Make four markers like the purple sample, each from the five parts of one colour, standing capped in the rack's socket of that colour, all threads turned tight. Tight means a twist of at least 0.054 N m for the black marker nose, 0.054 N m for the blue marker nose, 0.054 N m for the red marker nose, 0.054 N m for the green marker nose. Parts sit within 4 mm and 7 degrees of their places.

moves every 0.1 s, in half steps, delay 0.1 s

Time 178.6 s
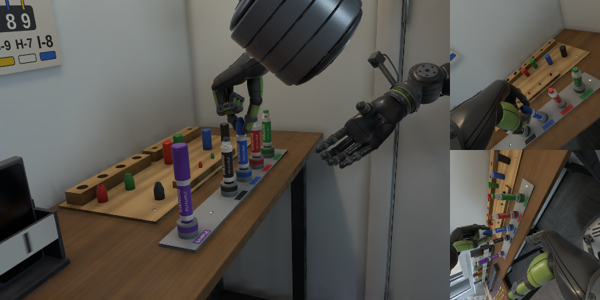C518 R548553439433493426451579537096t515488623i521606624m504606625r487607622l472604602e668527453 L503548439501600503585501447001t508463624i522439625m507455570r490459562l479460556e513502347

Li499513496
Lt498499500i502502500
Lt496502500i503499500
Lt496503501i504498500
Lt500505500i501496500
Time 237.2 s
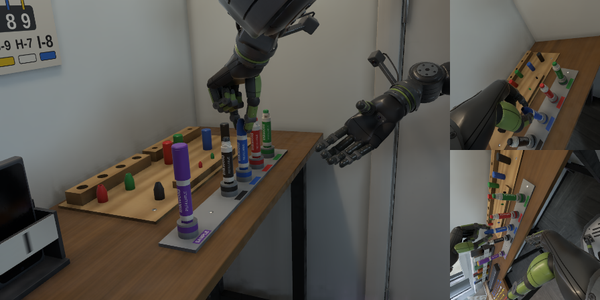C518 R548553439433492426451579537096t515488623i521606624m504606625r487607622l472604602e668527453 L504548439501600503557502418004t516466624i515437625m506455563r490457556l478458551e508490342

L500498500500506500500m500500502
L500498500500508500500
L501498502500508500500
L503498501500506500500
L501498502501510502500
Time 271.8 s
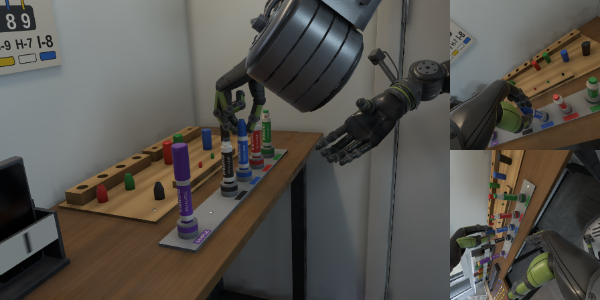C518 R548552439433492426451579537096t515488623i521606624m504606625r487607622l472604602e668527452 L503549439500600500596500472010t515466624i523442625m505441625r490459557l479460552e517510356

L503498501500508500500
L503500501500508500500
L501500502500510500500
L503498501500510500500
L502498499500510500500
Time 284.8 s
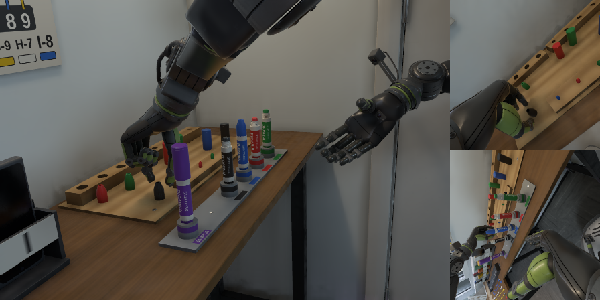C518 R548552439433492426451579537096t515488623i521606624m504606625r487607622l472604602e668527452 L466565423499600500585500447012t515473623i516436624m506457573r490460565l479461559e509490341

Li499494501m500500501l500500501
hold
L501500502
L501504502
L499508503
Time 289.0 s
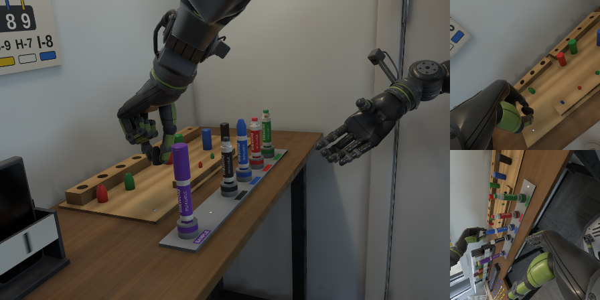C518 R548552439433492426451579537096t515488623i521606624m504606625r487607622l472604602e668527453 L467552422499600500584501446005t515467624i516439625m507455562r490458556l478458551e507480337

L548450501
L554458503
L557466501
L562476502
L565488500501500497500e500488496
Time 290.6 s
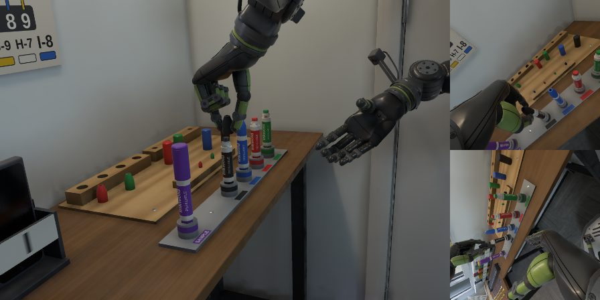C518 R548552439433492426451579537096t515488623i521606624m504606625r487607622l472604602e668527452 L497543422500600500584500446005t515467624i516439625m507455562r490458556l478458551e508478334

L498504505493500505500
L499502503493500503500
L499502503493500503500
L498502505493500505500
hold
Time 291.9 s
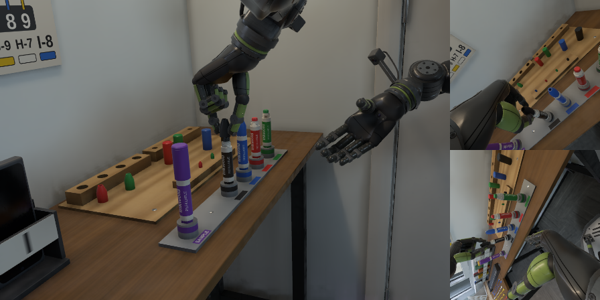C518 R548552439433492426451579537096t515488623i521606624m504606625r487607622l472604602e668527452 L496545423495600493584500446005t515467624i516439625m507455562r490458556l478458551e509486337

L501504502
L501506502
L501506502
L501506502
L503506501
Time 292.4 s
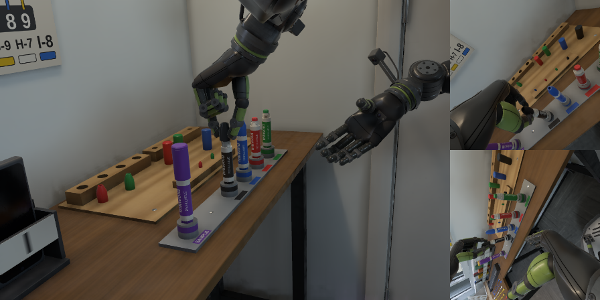C518 R548552439433492426451579537096t515488623i521606624m504606625r487607622l472604602e668527452 L495546423495600493584500446005t515467624i516439625m507455562r490458556l478458551e510486337

L503506501
L501504502
L501506502
L503508501
L501496502
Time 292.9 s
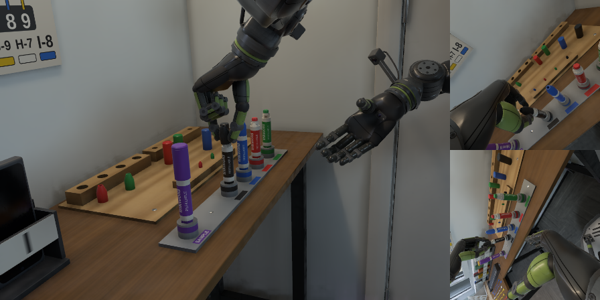C518 R549552439433492426451579537096t515488623i521606624m504606625r487607622l472604602e668527452 L495548423495600493584500446005t515467624i516439625m507455562r490458556l478458551e510487337

L500492500
hold
hold
hold
hold
L501498502504500498500
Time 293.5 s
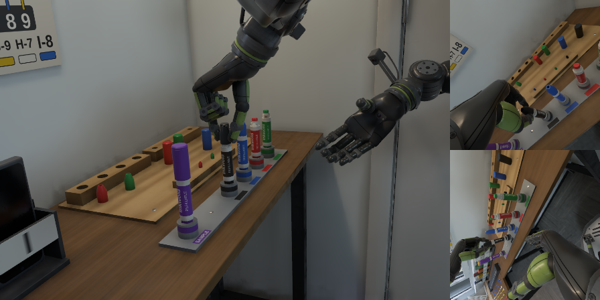C518 R548552439433492426451579537096t515488623i521606624m504606625r487607622l472604602e668527452 L495547423495600493584500446005t515467624i516440625m507455562r490458556l478458551e510487337

L501498502507500495500
L503500501508500494500
L501500502508500494500
hold
L500498500502500499500t502490497i501508498r499499499
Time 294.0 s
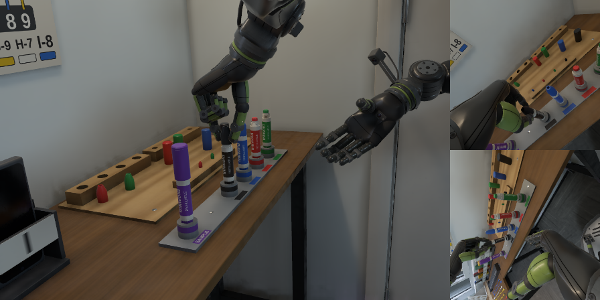C518 R548552439433492426451579537096t515488623i521606624m504606625r487607622l472604602e668527452 L496548423499600499584500446005t515467624i516440625m507455562r490458556l478458551e510483335

L503498501
hold
Lt501491497i502509497
Lt500499499i500501499m500500502r500501501l500500501
Lt500505500i500495500r500501502l500501502
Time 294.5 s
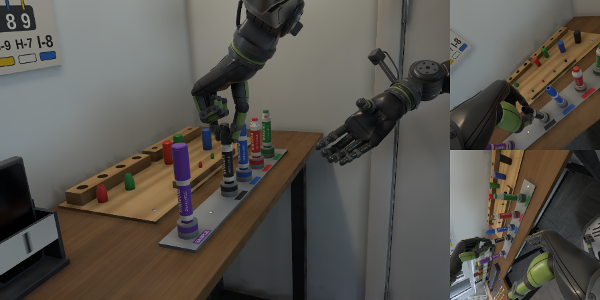C518 R548552439433492426451579537096t515488623i521606624m504606625r487607622l472604602e668527452 L496548423500600500584500446004t516467624i516439625m507455562r490457556l478458551e510483335

Lm500500503r500501503
Lt501503500i499497500l501501502
Lm500500502r500500502l501500502
Lt501500500m500500502
Lt501498500i500502500r500500502
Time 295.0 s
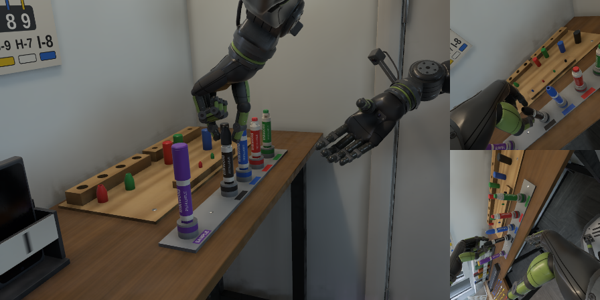C518 R548552439433492426451579537096t515488623i521606624m504606625r487607622l472604602e668527452 L496548423500600500584500446011t516471624i515435625m507455566r490458559l478459553e510483335

Lt501494499i501507499m500500502l500500501
Lt500489498i501512498
Lt500487498i502512498
Lt498489498i502511498
Lt497490498i502511497m500500501
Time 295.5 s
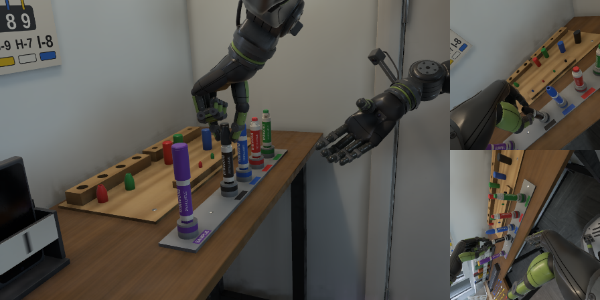C518 R548552439433492426451579537096t515488623i521606624m504606625r487607622l472604602e668527452 L496548423500600500584500446005t517467624i515439625m507456568r490458561l478459555e510483335

L500500500t497490497i503511496r500500501l501500501
Lt497489497i504512496
Lt497487497
Li504512496
Lt499486497
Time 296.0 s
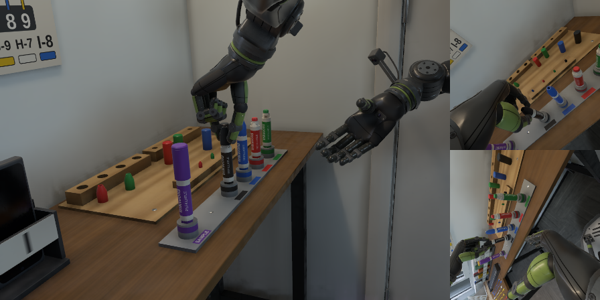C518 R548552439433492426451579537096t515488623i521606624m504606625r487607622l472604602e668527452 L496548423500600500584500446003t510466624i520440625m507456569r490458562l479459556e510483335

Li501513497
Lt502488498i499512497
Lt497500500i503501500
Lt496502500i505498499
Lt497503500i503496500
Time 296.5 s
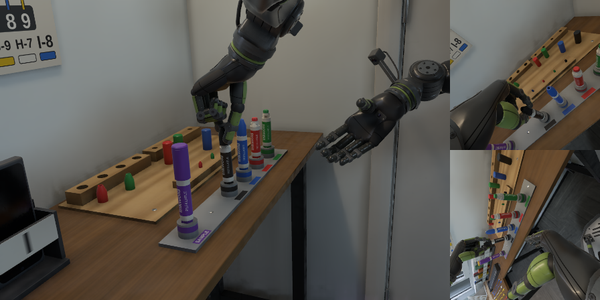C518 R548552439433492426451579537096t515488623i521606624m504606625r487607622l472604602e668527452 L496548423500600500584500446000t503463624i527443625m507456569r490458562l479459556e510483335

Lt502505500i498494500
Lt509507500i492493500
Lt513506500i487495500
Lt511503500i490498500
Lt507497499i495504499
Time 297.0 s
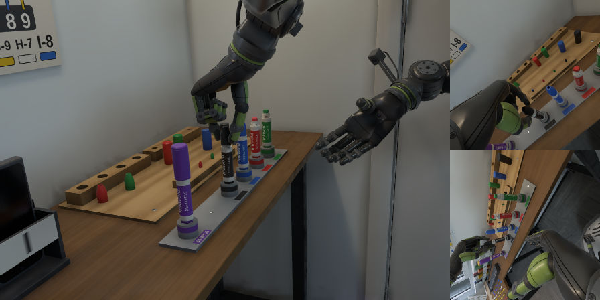C518 R548552439433492426451579537096t515488623i521606624m504606625r487607622l472604602e668527452 L496548423500600500584500446010t513470624i518435625m507456569r490458562l479459556e510483335

Lt503491498i500510498
Lt501487498i502513498
Lt498489498i502511498
Lt497490498
Lt497489497i502511496
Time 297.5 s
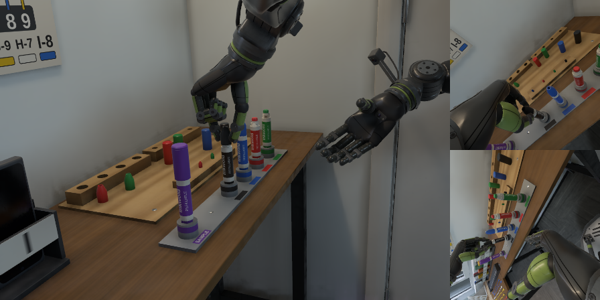C518 R548552439433492426451579537096t515488623i521606624m504606625r487607622l472604602e668527452 L496548423500600500584500446005t516467624i516439626m507456569r490458562l479459556e510483335

Lt498489497i503511496
Lt498488497i504512496
Lt498487497
Lt499486498i503512497
Lt500486498i502513497
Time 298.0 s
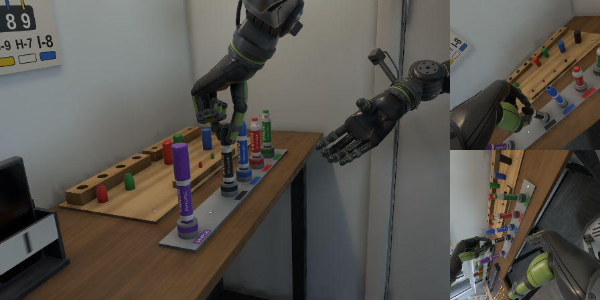C518 R548552439433492426451579537096t515488623i521606624m504606625r487607622l472604602e668527452 L496548423500600500584500446003t510466624i521440625m507456569r490458562l479459556e510483335

hold
Lt497498499i502502499
Lt496501499i503499499
Lt496502500i503498500
Lt500504500i500496500
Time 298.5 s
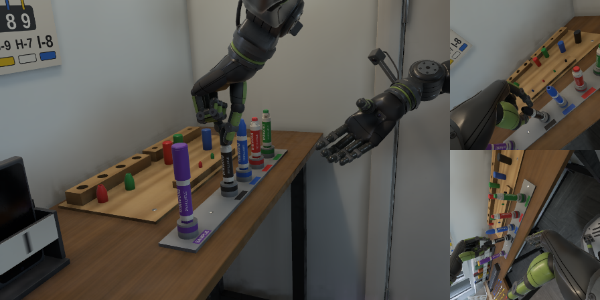C518 R548552439433493426451579537096t515488623i521606624m504606625r487607622l472604602e668527452 L496548423500600500584500446000t503464624i528442625m507456569r490458562l479459556e510483335

Lt506506500i494494500
Lt512506500i489494500
Lt513505500i489496500
Lt508500500i493501500
Lt504493499i498507499
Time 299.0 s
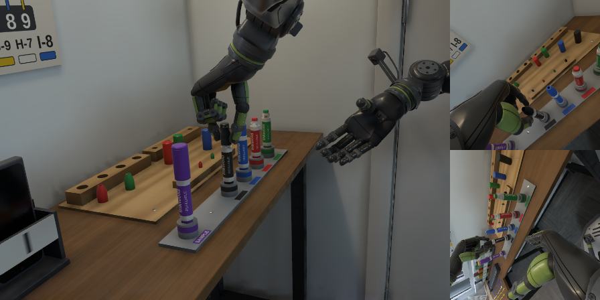C518 R548552439433492426451579537096t515488623i521606624m504606625r487607622l472604602e668527452 L496548423500600500584500446010t516471624i516435625m507456569r490458562l479459556e510483335

Lt501488498i501512498
Lt498488497i502512497
hold
Lt498490497
Lt498489497i503511496
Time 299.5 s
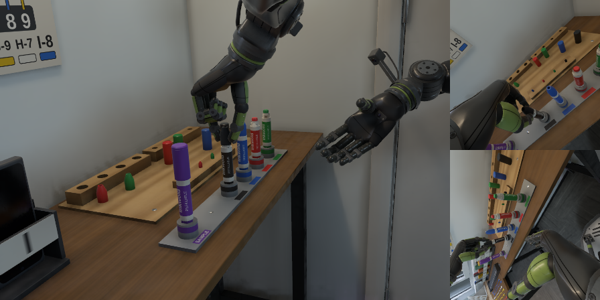C518 R548552439433492426451579537096t515488623i521606624m504606625r487607622l472604602e668527452 L496548423500600500584500446005t515467624i516439625m507456569r490458562l479459556e510483335

Lt498489497i504512496
Lt497488497i504512496
Lt498487498i503512497
Lt499486498i502512497
Li501512497
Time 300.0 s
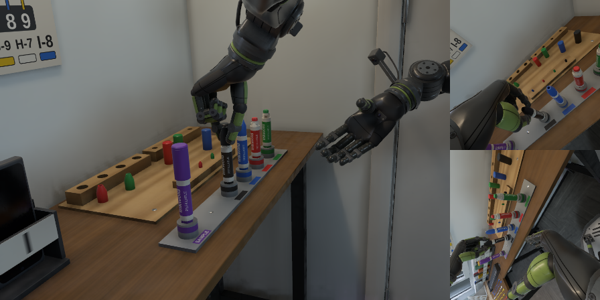C518 R548552439433492426451579537096t515488623i521606624m504606625r487607622l472604602e668527452 L496548423500600500584500446002t508465625i523441626m507456569r490458562l479459556e510483335

Lt497497499i502503499
Lt497500500i503500500
Lt496502500i504499500
Lt498502500i502498500
Lt503505500i497495500
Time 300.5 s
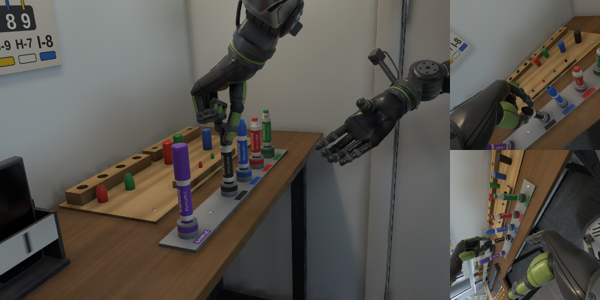C518 R548552439433493426451579537096t515488623i521606624m504606625r487607622l472604602e668527452 L496548423500600500584500446001t503464624i528442626m507456569r490458562l479459556e510483335

Lt510507500i491493500
Lt514506500i488495500
Lt511502499i491499499
Lt506496499i496505499
Lt501490498i500510498
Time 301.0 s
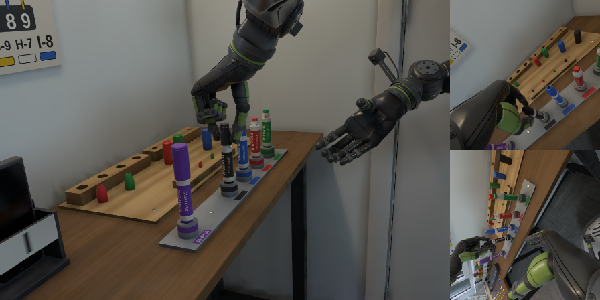C518 R548552439433492426451579537096t515488623i521606624m504606625r487607622l472604602e668527452 L496548423500600500584500446009t517470624i516437625m507456569r490458562l479459556e510483335

Lt500487498i501512498
Lt498489498i502511497
Lt497490498
L501500502t497490497i503511496
Lt497489497i503511497
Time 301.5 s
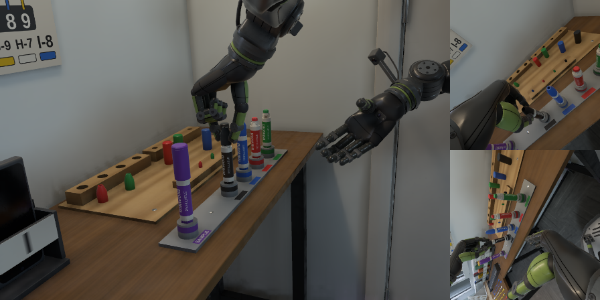C518 R548552439433492426451579537096t515488623i521606624m504606625r487607622l472604602e668527452 L496548423500600500584500446005t515467625i516439625m507456569r490458562l479459556e510483335

Lt498488497i504511497
Lt498487497i503512496
Lt499486497i503512496
Lt500486498i501513497
hold
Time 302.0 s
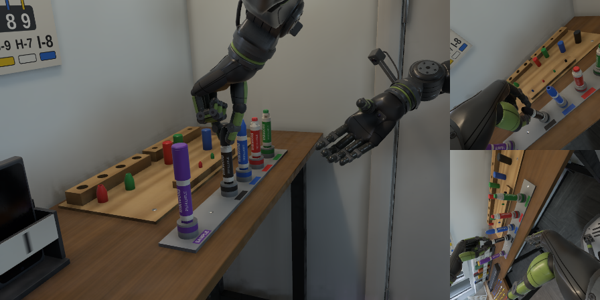C518 R548552439433492426451579537096t515488623i521606624m504606625r487607622l472604602e668527452 L496548423500600500584500446001t507464624i523441625m507456569r490458562l479459556e510483335

Lt498499500i503502500
Lt497501500i505499499
Lt497502500i504498499
Lt501504500i499495500
Lt507507500i493493500
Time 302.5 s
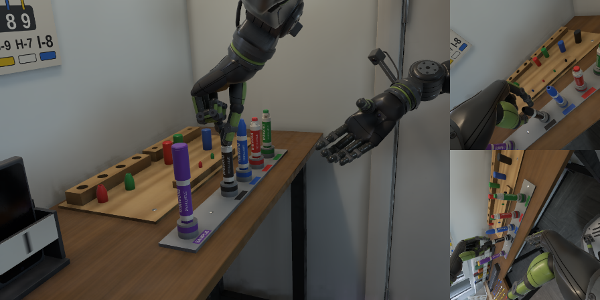C518 R548552439433493426451579537096t515488623i521606624m504606625r487607622l472604602e668527452 L496548423500600500584500446002t503465625i528441625m507456569r490458562l479459556e510483335

Lt512507500i488494500
Lt512504500i489496500
Lt508498499i494502499
Lt503492498i499509498
Lt501487498i502513498
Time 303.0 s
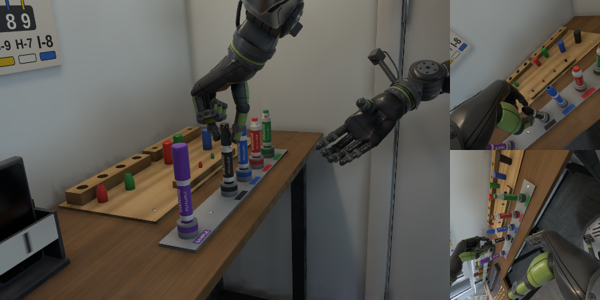C518 R548552439433492426451579537096t515488623i521606624m504606625r487607622l472604602e668527452 L496548423500600500584500446009t517469624i515436625m507456569r490458562l479459556e510483335

Lt498489498i502512498
hold
Lt497490497
Lt498489497i503511496
Lt498488497i504511496
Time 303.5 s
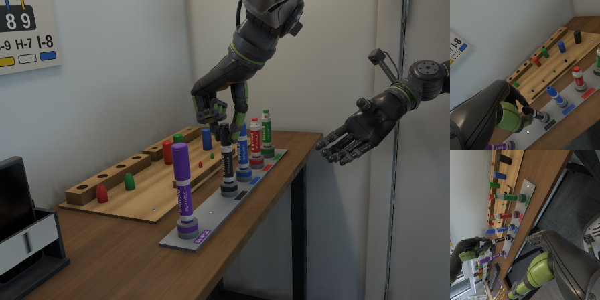C518 R548552439433492426451579537096t515488623i521606624m504606625r487607622l472604602e668527452 L496548423500600500584500446005t514467625i517439626m507456569r490458562l479459556e510483335

Lt498487497i504512496
Lt498486497i503512496
Li502512497
Lt501486498i501512497
Lt497497500i502503500
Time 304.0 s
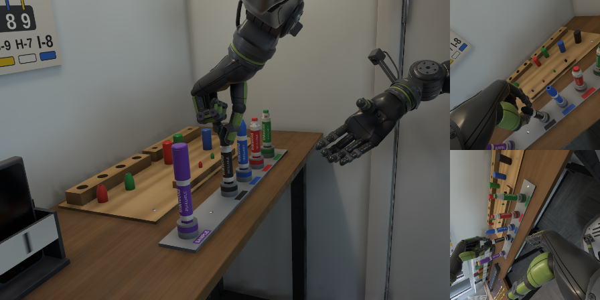C518 R549552439433492426451579537096t515488623i521606624m504606625r487607622l472604602e668527452 L496548423500600500584500446000t507464624i524442625m507456569r490458562l479459556e510483335

Lt496500500i503499500
Lt496502500i503498500
Lt499504500i501496500
Lt505506500i496494500
Lt512507500i490494500
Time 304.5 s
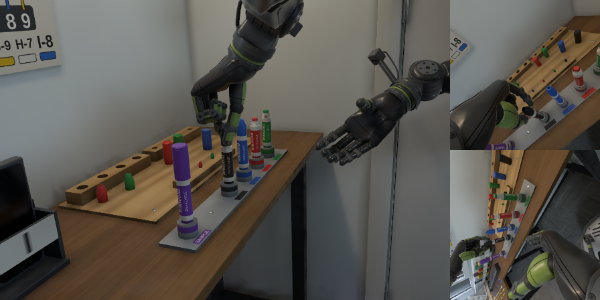C518 R548552439433492426451579537096t515488623i521606624m504606625r487607622l472604602e668527452 L496548423500600500584500446004t504466625i527439626m507456569r490458562l479459556e510483335

Lt513505500i488496500
Lt510501499i492500499
Lt505494499i497506499
Lt502489498i501511498
Lt500488498i501512498
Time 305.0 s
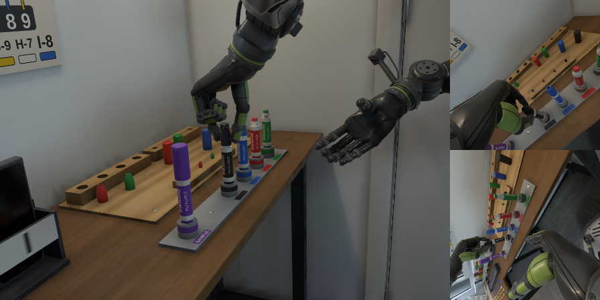C518 R548552439433492426451579537096t515488623i521606624m504606625r487607622l472604602e668527452 L496548423500600500584500446006t517468624i516438625m507456569r490458562l479459556e510483335

Lt497490497
Lt497490497i502511496
Lt497489497i503511496
Lt497488497i504511496
Li504511496
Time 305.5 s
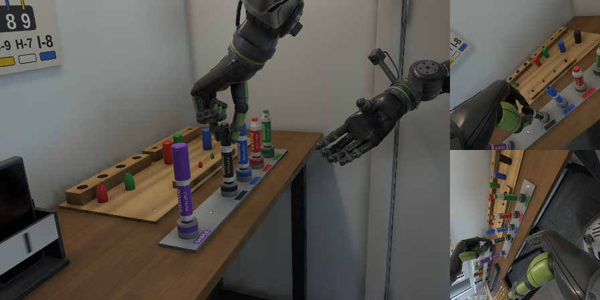C518 R548552439433492426451579537096t515488623i521606624m504606625r487607622l472604602e668527452 L496548423500600500584500446005t514467624i517439625m507456569r490458562l479459556e510483335

Lt498487497i504512496
Lt499486498i503512497
Li501512497
Lt502487498i499512497
Lt498499500i503501500
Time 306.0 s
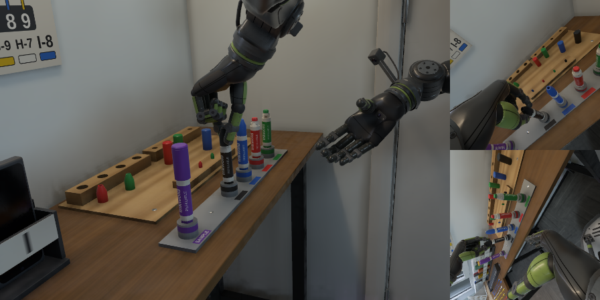C518 R549552439433492426451579537096t515488623i521606624m504606625r487607622l472604602e668527452 L496548423500600500584500446000t506463625i524442625m507456569r490458562l479459556e510483335

Lt496502500i505498500
Lt497503500i503497500
Lt502505500i498495500
Lt509507500i492494500
Lt513506500i488495500
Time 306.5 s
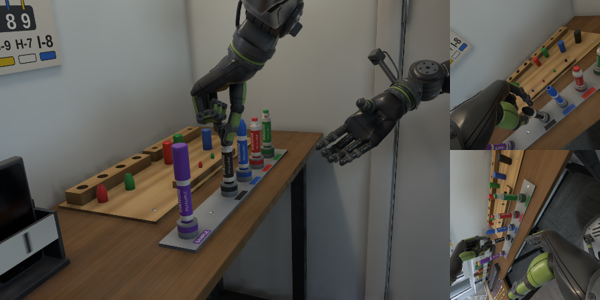C518 R548552439433492426451579537096t515488623i521606624m504606625r487607622l472604602e668527452 L496548423500600500584500446004t504466625i527439626m507456569r490458562l479459556e510483335

Lt511503499i490498499
Lt507497499i495503499
Lt502491498i499509498
Lt500487498i501512498
Lt498489498i502511498
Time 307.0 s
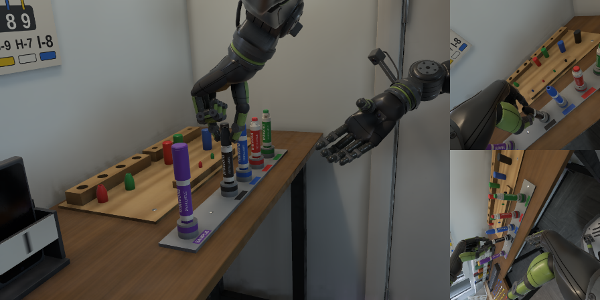C518 R548552439433492426451579537096t515488623i521606624m504606625r487607622l472604602e668527452 L496548423500600500584500446006t517467624i515438625m507456569r490458562l479459556e510483335

Li502511497
Lt498490497i503511496
Lt497489497
Lt497488497i504512496
Lt497487497i504512497
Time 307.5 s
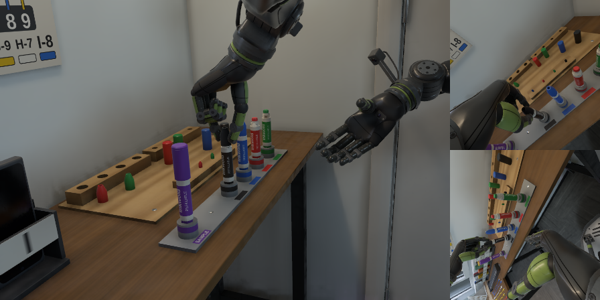C518 R548552439433492426451579537096t515488623i521606624m504606625r487607622l472604602e668527452 L496548423500600500584500446004t512467624i518439625m507456569r490458562l479459556e510483335

Lt498486497
Li502512497
Li500512497
Lt498498500i503502499
Lt496501500i504499499
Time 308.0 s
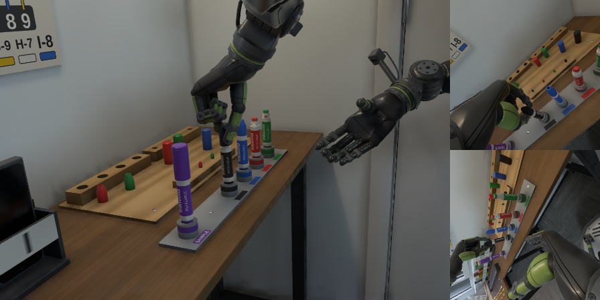C518 R548552439433492426451579537096t515488623i521606624m504606625r487607622l472604602e668527452 L496548423500600500584500446000t505463624i525443626m507456569r490458562l479459556e510483335

Lt496502500i504498499
L501500502t500504500i500496500
Lt506506500i494494500
Lt512506500i489494500
Lt513504500i489496500
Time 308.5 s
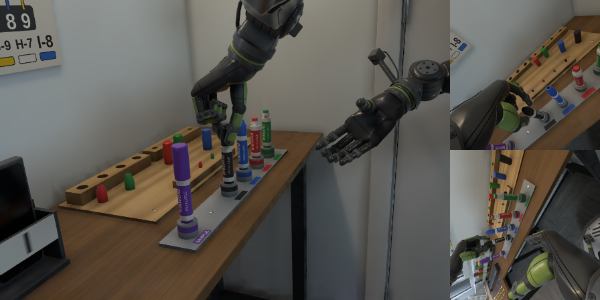C518 R548552439433492426451579537096t515488623i521606624m504606625r487607622l472604602e668527452 L496548423500600500584500446007t506468624i524437625m507456569r490458562l479459556e510483335

Lt509500500i493501500
Lt504493499i498507499
Lt501488498i501512498
Lt498489498i502512498
hold
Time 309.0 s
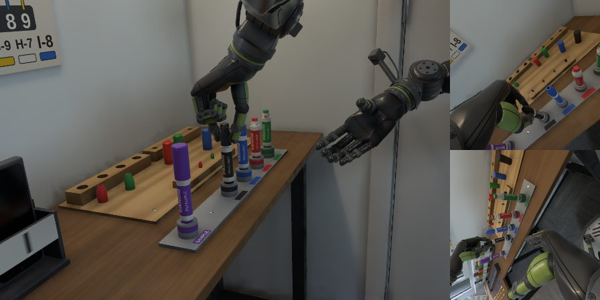C518 R548552439433492426451579537096t515488623i521606624m504606625r487607622l472604602e668527452 L496548423500600500584500446005t517467624i516439625m507456569r490458562l479459556e510483335

Lt497490497i502511497
Lt497489497i502511496
Lt497488497i503511496
Lt498487497i504511496
Lt499486497i504512497
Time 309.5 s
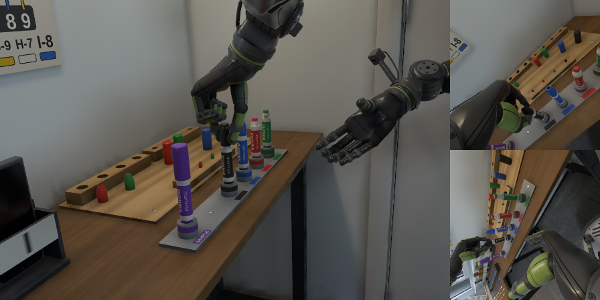C518 R548552439433492426451579537096t515488623i521606624m504606625r487607622l472604602e668527452 L496548423500600500584500446004t511467625i519440625m507456569r490458562l479459556e510483335

Lt500486497
Lt501486498i501512497
Lt497497500i502503500
Lt496499500i503500500
Lt496502499i504498499
